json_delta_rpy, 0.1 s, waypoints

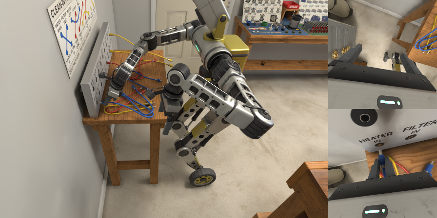R 592 66 849, 52 -4 -86, -8 -100 0, 16. L 337 380 1011, 20 0 -98, 0 -100 0, 110. Base. Camera 442 920 1590, -14 -71 -69, -99 15 4

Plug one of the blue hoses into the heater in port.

{"right": {"position": {"x": 6.6, "y": -1.9, "z": 0.1}, "rotation": {"roll": 0.1, "pitch": 0.1, "yaw": -0.3}, "grip": 0.00}, "left": {"position": {"x": 0.2, "y": -0.1, "z": 0.3}, "rotation": {"roll": 0.0, "pitch": 0.4, "yaw": 0.0}}, "base": {"forward": -0.1, "left": 0.0, "turn_left": 0.0}}
